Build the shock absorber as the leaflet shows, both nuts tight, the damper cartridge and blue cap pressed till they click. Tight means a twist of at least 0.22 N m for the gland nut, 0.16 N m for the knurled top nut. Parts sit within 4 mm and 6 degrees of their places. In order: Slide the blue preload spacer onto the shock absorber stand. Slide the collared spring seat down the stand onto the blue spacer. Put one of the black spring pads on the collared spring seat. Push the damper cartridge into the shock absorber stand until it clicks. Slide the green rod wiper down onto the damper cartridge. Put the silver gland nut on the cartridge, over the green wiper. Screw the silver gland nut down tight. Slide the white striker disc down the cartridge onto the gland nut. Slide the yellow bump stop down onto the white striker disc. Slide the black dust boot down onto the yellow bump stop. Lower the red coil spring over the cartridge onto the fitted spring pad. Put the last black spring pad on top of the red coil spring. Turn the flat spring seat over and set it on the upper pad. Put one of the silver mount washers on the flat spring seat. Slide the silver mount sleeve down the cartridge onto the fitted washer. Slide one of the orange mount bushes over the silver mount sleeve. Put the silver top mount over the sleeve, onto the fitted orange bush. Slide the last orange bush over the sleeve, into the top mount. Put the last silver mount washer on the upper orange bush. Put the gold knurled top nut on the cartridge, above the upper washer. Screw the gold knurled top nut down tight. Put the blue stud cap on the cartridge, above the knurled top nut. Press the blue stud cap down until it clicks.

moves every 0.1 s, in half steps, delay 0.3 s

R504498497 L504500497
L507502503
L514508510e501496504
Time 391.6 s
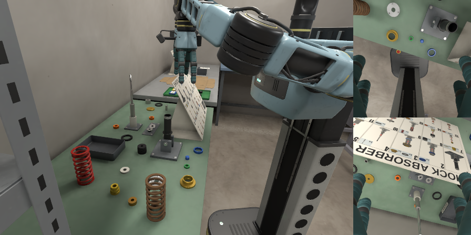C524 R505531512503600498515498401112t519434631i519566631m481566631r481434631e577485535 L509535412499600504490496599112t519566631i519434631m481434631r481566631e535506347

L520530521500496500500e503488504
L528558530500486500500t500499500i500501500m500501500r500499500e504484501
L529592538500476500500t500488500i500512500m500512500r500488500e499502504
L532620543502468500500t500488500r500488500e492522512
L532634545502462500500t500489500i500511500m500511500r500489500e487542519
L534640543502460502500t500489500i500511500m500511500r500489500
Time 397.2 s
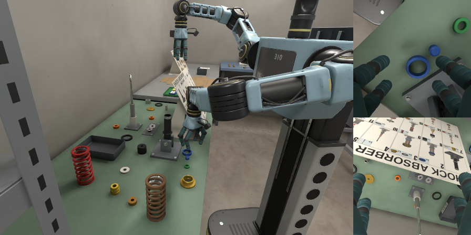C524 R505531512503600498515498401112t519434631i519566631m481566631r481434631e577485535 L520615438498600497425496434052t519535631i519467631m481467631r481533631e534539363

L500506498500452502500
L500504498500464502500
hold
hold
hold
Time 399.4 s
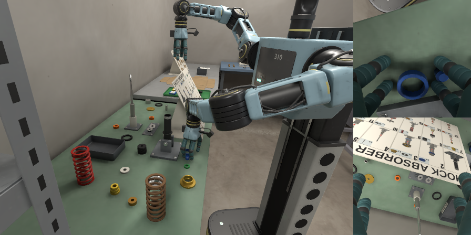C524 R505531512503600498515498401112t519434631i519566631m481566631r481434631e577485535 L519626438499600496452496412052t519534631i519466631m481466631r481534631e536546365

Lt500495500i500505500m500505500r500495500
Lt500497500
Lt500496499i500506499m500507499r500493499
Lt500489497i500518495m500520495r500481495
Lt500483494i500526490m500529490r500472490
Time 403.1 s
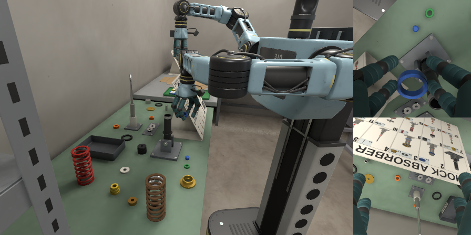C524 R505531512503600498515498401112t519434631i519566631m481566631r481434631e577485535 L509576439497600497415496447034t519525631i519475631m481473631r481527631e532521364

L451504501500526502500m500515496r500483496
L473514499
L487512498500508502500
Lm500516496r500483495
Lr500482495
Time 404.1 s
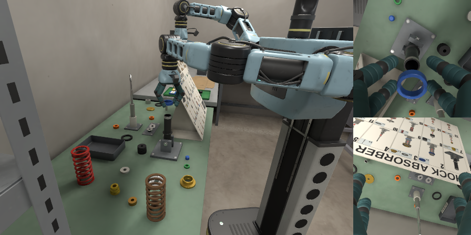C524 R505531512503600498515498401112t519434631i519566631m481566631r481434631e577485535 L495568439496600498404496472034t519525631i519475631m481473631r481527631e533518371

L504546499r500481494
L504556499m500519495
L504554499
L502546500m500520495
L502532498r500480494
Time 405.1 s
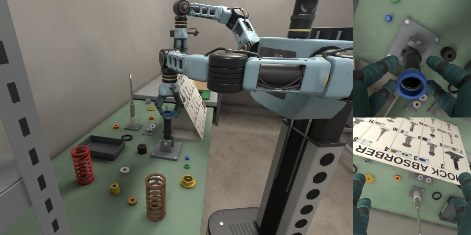C524 R505531512503600498515498401112t519434631i519566631m481566631r481434631e577485535 L495581439496600498404496472034t519525631i519475631m481473632r481526631e533524371

L502556498
L504572497
L504578497m500523493
L504574497m500523492
L504558497
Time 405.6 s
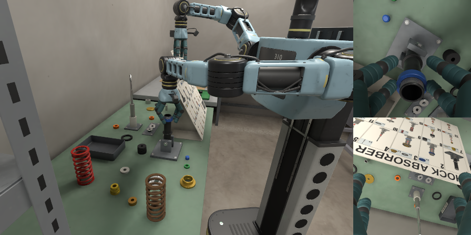C524 R505531512503600498515498401112t519434631i519566631m481566631r481434631e577485535 L495588439497600498404496472034t519525631i519475631m481473632r481526631e533527371

L504542497m500524492r500478493
L504524497
L502512498t500506500i500493500m500517493r500484494
Lt500513500i500487500m500510496r500492496
Li500488500m500507496r500494496
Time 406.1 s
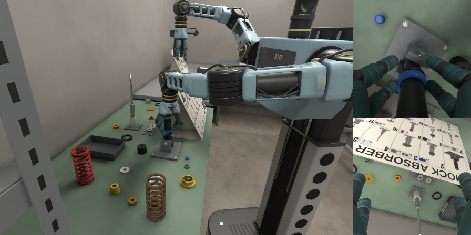C524 R505531512503600498515498401112t519434631i519566631m481566631r481434631e577485535 L495601439497600498404496472034t519525631i519475631m481473632r481526631e534533372

Lm500505497r500496497
Lm500503498r500497499
Lm500502499r500499500
Lm500500501r500501500
Lm500498501r500502501
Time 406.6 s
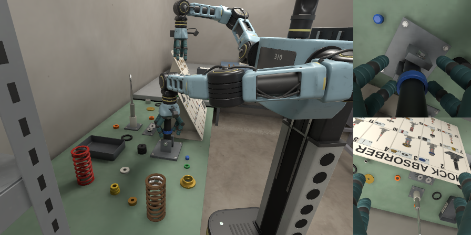C524 R505531512503600498515498401112t519434631i519566631m481566631r481434631e577485535 L495602439496600498404496472059t519538631i519463631m481473629r481528629e534534372

Lm500496501r500504501
Lm500494501r500505501
Lm500492501r500507501
Lr500506501
hold
Lm500498500
hold
Lm500499500
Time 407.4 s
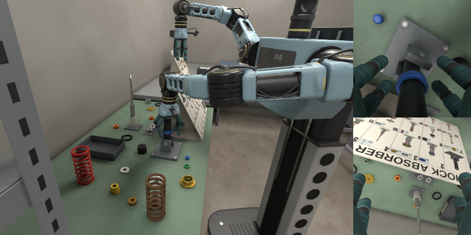C524 R505531512503600498515498401112t519434631i519566631m481566631r481434631e577485535 L495602439496600498404496472060t519538631i519462631m481464631r481536631e534534372

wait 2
L509498482
L516500463t500501500i500499500m500499500r500502500
L525500437500504500500
L532502415500508500500r500501500
L542502393500512500500i500499500m500499500
L549502376500516498500
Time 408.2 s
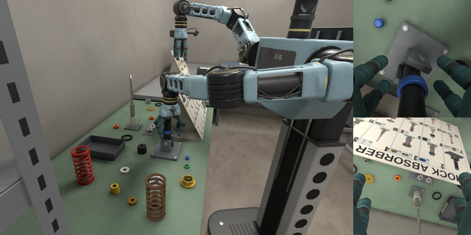C524 R505531512503600498515498401112t519434631i519566631m481566631r481434631e577485535 L496602436496600498404496472060t519538631i519462631m481462631r481538631e533534370

L556506368500518498500
L559510366500520498500
L560518368500520498500
L558526372500520498500
L552536383498520498500
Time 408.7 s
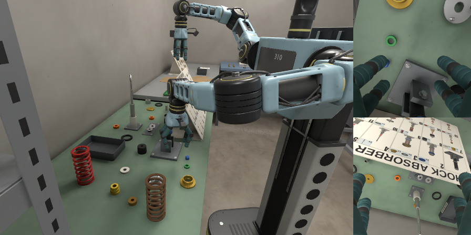C524 R505531512503600498515498401112t519434631i519566631m481566631r481434631e577485535 L505603412495600499402495482061t519539631i519461631m481461631r481539631e535532341

L545544399498518498500
L535548423498514498500
L523544449500510498500
L515532471
L506516487500504498500
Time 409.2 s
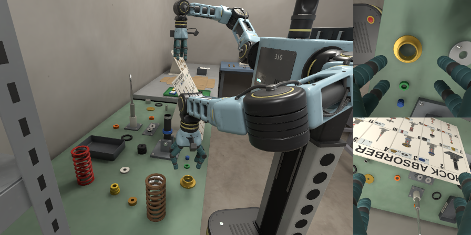C524 R505531512503600498515498401112t519434631i519566631m481566631r481434631e577485535 L515610390495600500400495495061t519539631i519461631m481461631r481539631e545533321

hold
L504502497
hold
hold
L502514498
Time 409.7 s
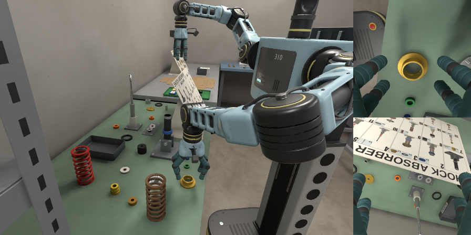C524 R505531512503600498515498401112t519434631i519566631m481566631r481434631e577485535 L516614387496600500400496498061t519539631i519461631m481461631r481539631e547535319

L500528498e497504505
L499542496
L499548496
L501544496
L502534498
L502522498
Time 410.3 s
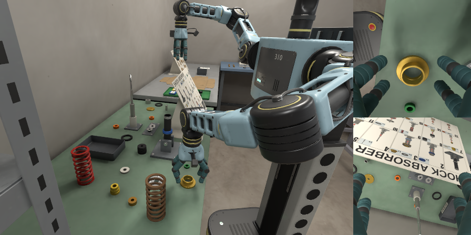C524 R505531512503600498515498401112t519434631i519566631m481566631r481434631e577485535 L516618387496600499400496498061t519539631i519461631m481461631r481539631e546536320

hold
hold
L502502500
hold
Lt500488500i500512500m500512500r500488500
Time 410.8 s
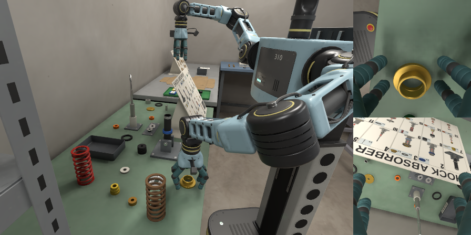C524 R505531512503600498515498401112t519434631i519566631m481566631r481434631e577485535 L516624386496600499400496498061t519539631i519461631m481461631r481539631e546538321

hold
Lt500488500i500512500m500512500r500488500
Lt500497499i500505499m500505499r500495499
Lt500489498i500516496m500516496r500483496
Lt500482494i500527490m500528490r500471489
Lt500479492i500531486m500534485r500465484
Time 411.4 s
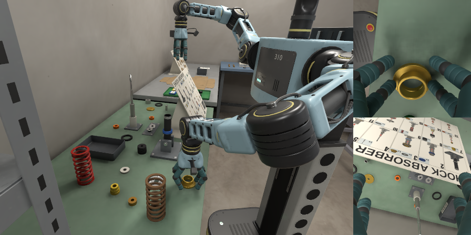C524 R505531512503600498515498401112t519434631i519566631m481566631r481434631e577485535 L516624387496600499400496498039t519527631i519472631m481472631r481528631e546539321

Lt500506502i500491503m500503500r500498500
Lt500514506i500481508r500498501
Lm500503501r500497500
Lm500505501r500495500
Lt500501500m500505500r500494499
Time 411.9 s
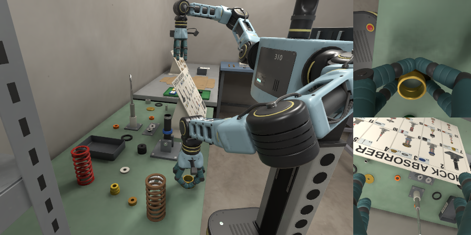C524 R505531512503600498515498401112t519434631i519566631m481566631r481434631e577485535 L516624387496600499400496498000t519511626i519495624m481475631r481525631e546539321

L502498498m500506499
L502496498r500493499
L502492498m500507498
L502486498r500492498
L504478497m500508498
L504470497r500491498
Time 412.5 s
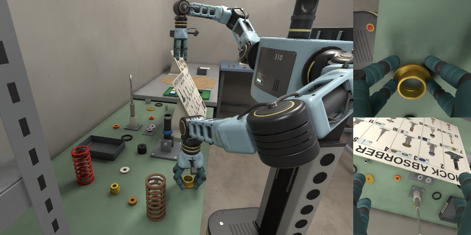C524 R505531512503600498515498401112t519434631i519566631m481566631r481434631e577485535 L516624386496600499400496498030t519523631i519477631m481474632r481526632e546538321

L502470498m500509498r500491498
Lm500510497r500490497
hold
Lr500489497
Lm500511497
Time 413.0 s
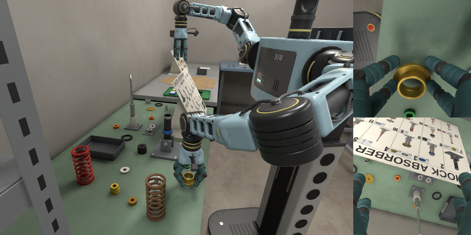C524 R505531512503600498515498401112t519434631i519566631m481566631r481434631e577485535 L516619386496600499400496498030t519523631i519477631m481474632r481526632e547536320

Lr500488497
Lm500512497
L501494508
L500486522m500513496r500487496
L498476543
L493462564m500514496r500486496
L490446581
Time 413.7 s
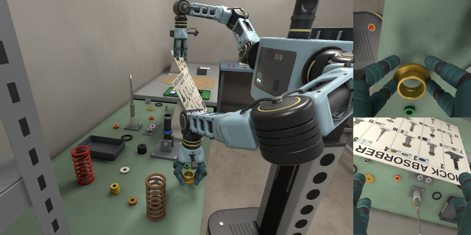C524 R505531512503600498515498401112t519434631i519566631m481566631r481434631e577485535 L516618387496600499400496498030t519523631i519477631m481474632r481526632e546536321

L482428593m500515496r500485496
L476416594
L470406593m500516496
L467400591m500516495r500484495
L467394587
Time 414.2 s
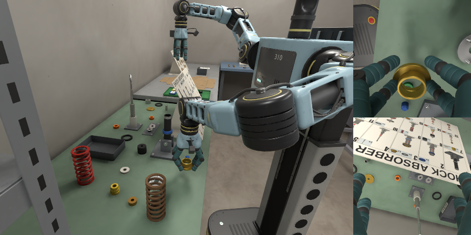C524 R505531512503600498515498401112t519434631i519566631m481566631r481434631e577485535 L513609401496600499400496498030t519523631i519477631m481474631r481525631e539534332

L466390583m500517495r500483495
L465388579
L463388578m500518495
L460388574r500482495
L460394570
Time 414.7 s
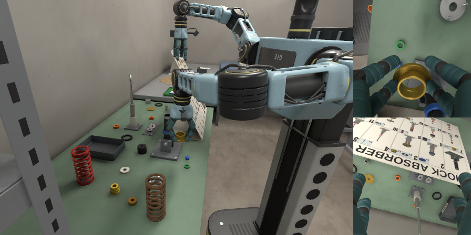C524 R505531512503600499515498401112t519434631i519566631m481566631r481434631e577485535 L506589418496600499400496498030t519523631i519477631m481475631r481525631e533526347

L459406566m500519495r500481495
L463432557m500519494
L470464548m500520494r500481494
L480488534r500480494
hold
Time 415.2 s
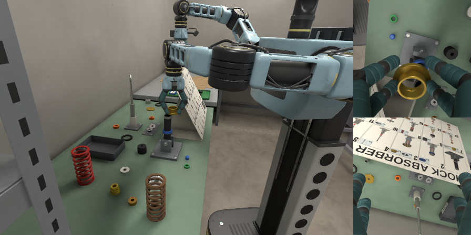C524 R505531512503600499515498401112t519434631i519566631m481566631r481434631e577485535 L499570431497600499400497498030t519523631i519477631m481475631r481525631e532518361

Lm500521493
Lr500479493
hold
Lm500522493r500478493
hold
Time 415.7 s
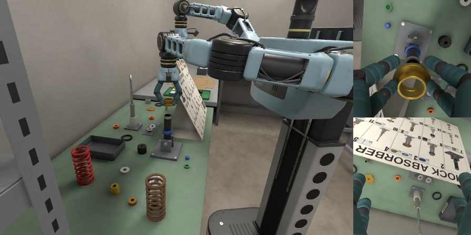C524 R505531512503600498515498401112t519434631i519566631m481566631r481434631e577485535 L494566438496600499400496498030t519523631i519477631m481475631r481525632e533516371

L502506500
L502520502m500523492r500477492
L502538502
L504554501
L504558499m500524492r500476492
L504550499
L502536500m500525491r500476491
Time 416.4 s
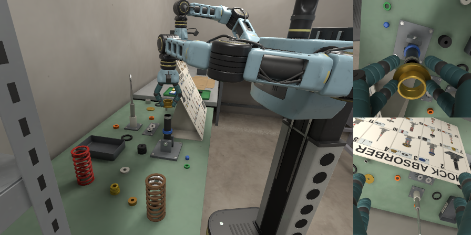C524 R505531512503600498515498401112t519434631i519566631m481566631r481434631e577485535 L494569439496600499400496498030t519523631i519477631m481475631r481525632e533517371

L502522500r500475491
L502516498
L504512497
L504518497m500526491r500474490
L504526497
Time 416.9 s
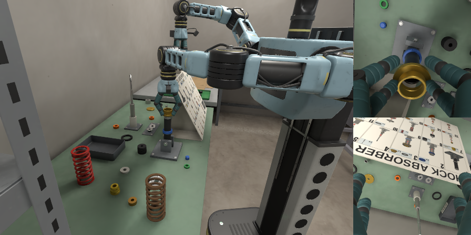C524 R505531512503600498515498401112t519434631i519566631m481566631r481434631e577485535 L494578439496600499400496498030t519523631i519477631m481475631r481525632e533522372

L502542500m500527490
L502556498
L502564498r500473490
L502564500r500473489
L504556499m500528489
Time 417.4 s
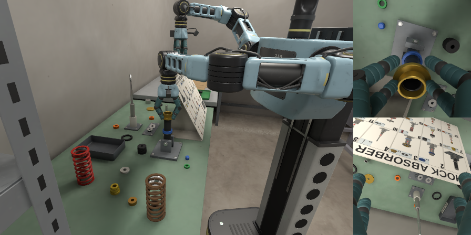C524 R505531512503600498515498401112t519434631i519566631m481566631r481434631e577485535 L494584439496600499400496498030t519523631i519477631m481475631r481525631e533525372

L504542499r500472489
L504528499
L502516500m500529489
Lt500512500i500488500m500517493r500484493
Lt500513500i500487500m500514494r500486494
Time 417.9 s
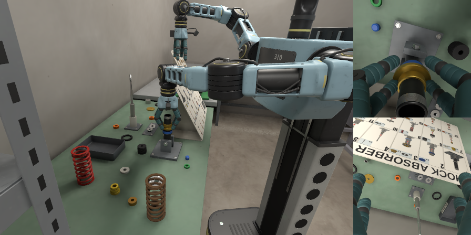C524 R505531512503600498515498401112t519434631i519566631m481566631r481434631e577485535 L494595439496600499400496498030t519523631i519477631m481475631r481525631e533530373

Lm500512494r500488494
Lm500510496r500490496
Lm500509497r500492497
Lm500507498r500494498
Lm500505499r500496499
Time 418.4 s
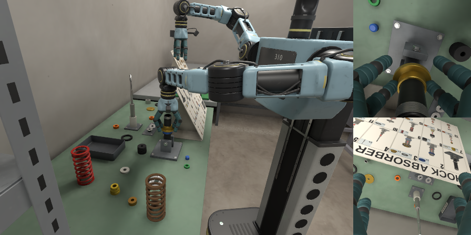C524 R505531512503600498515498401112t519434631i519566631m481566631r481434631e577485535 L494597439496600499400496498052t519535631i519466631m481475630r481525630e534531373

Lm500503499r500498499
Lm500502500r500499500
Lm500500501r500501500
L504498497m500498501r500503501
Lm500497501r500504501
Lm500495500r500506501
Lm500493501r500507501
Lm500494501
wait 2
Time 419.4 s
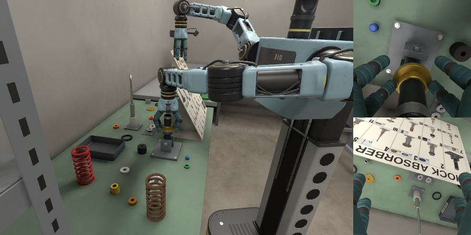C524 R505531512503600498515498401112t519434631i519566631m481566631r481434631e577485535 L494597439496600499400496498055t519536631i519465631m481470631r481531630e533531373

Lr500501500
Lm500499500
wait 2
L505498481
L507496460
L512488429
L518476405
L524462386
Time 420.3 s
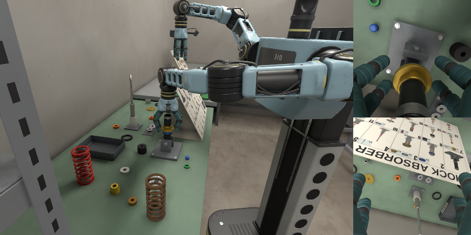C524 R505531512503600498515498401112t519434631i519566631m481566631r481434631e577485535 L494597439496600499400496498055t519536631i519465631m481464631r481536631e533530372

L531448375500500500500
L534434370
L534422370
L537416376
L538412380
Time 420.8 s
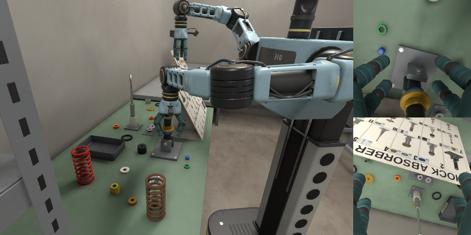C524 R505531512503600498515498401112t519434631i519566631m481566631r481434631e577485535 L497592421495600500400495498055t519536631i519465631m481464631r481536631e533527352

L540408381
L540406381
L540408381
L539410379
L541410379e577468419
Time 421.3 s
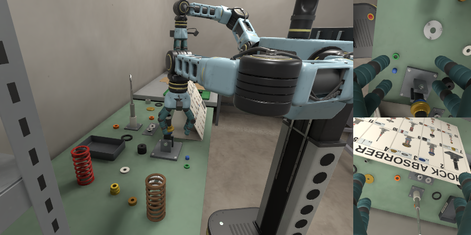C524 R505531512503600498515498401112t519434631i519566631m481566631r481434631e577485535 L505574395495600500400495498055t519536631i519464631m481464631r481536631e543518323

L541412379e580470427
L543416375e587478430
L542424373e588484438
L540438373
L538452382
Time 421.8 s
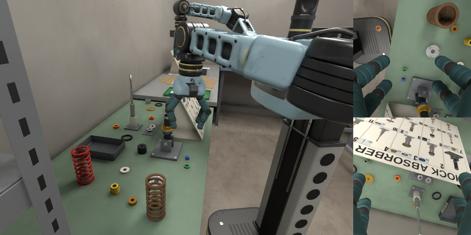C524 R505531512503600498515498401112t519434631i519566631m481566631r481434631e577485535 L511559374495600500400495498055t519536631i519464631m481464631r481536631e555513310

L533470399
L526484420
L517492448
hold
hold
